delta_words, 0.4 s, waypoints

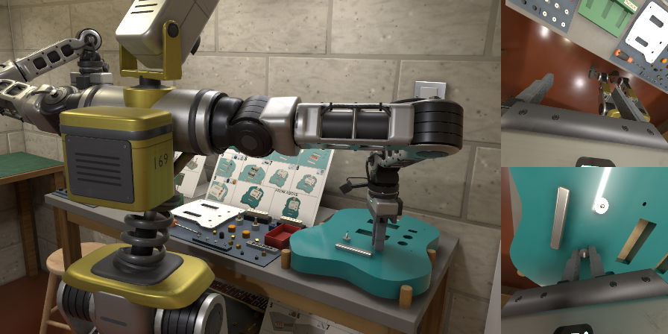R 311 437 946, 0 100 0, 7 0 100, 18. L -448 181 1233, 0 100 0, 93 0 -36, 110. Base. Camera 503, 0 26 97, 100 -1 0

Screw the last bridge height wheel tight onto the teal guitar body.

R away 1 cw 42 close 18 B500500500
